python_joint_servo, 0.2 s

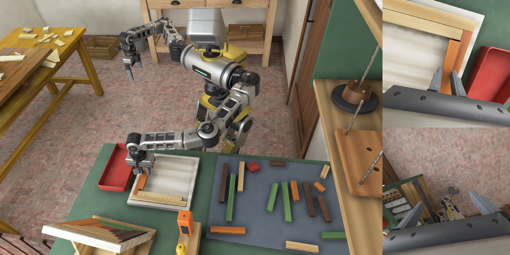R joints 90 120 -77 131 -81 100 -108, 198 -453 175, 0 0 -100, -87 -50 0, 110. L joints 81 10 -84 57 -100 89 82, 556 62 61, 0 0 -100, 58 -82 0, 21. Torso joints 431. Base. Camera 828 750 1049, -44 -53 -72, -71 70 -8
right.servo_j([1.572, 2.095, -1.338, 2.283, -1.417, 1.750, -1.892])
right.gripper.move(0.110)
left.servo_j([1.410, 0.182, -1.467, 0.997, -1.743, 1.548, 1.424])
left.gripper.move(0.021)
torso.move(0.431)
base.move(0.000, 0.000, 0.000)

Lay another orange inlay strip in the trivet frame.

right.servo_j([1.572, 2.096, -1.339, 2.282, -1.417, 1.750, -1.893])
left.servo_j([1.409, 0.184, -1.468, 0.999, -1.744, 1.546, 1.424])
left.gripper.move(0.012)
